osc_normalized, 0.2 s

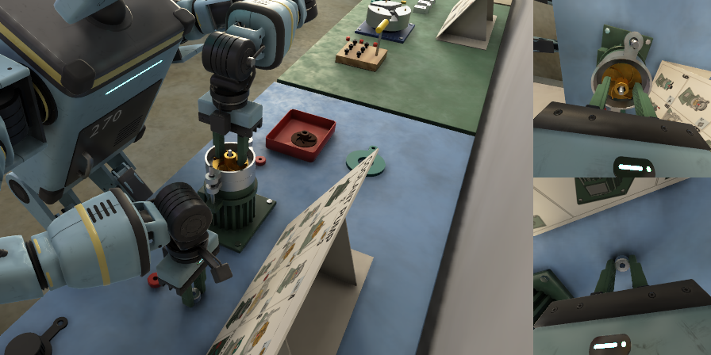R 465 -241 16, 1 0 -100, -3 -100 0, 25. L 414 -23 172, -1 0 -100, 100 2 -1, 40. Base. Camera 793 -615 707, -34 68 -65, 88 47 3

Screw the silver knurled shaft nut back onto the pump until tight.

[0.000, 0.000, 0.000, 0.000, 0.000, 0.000, 0.99, 0.000, -0.002, 0.002, -0.009, 0.001, 0.001, 0.28, 0.000, 0.000, 0.000]
